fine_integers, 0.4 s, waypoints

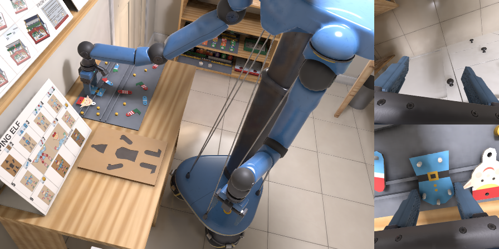R 543 -571 31, 0 0 -100, 73 68 0, 62. L 407 303 53, 3 1 -100, -26 97 0, 94. Base. Camera 964 578 1120, -47 -49 -74, -80 58 13
54264,-57141,3076,-12468,-28814,-22,6200,40740,30280,5303,-4065,30867,49,9400,0,0,0

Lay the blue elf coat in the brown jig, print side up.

54292,-57149,3136,-12469,-28818,-21,3800,40745,30278,5291,-4064,30867,51,9400,-6,-13,-1
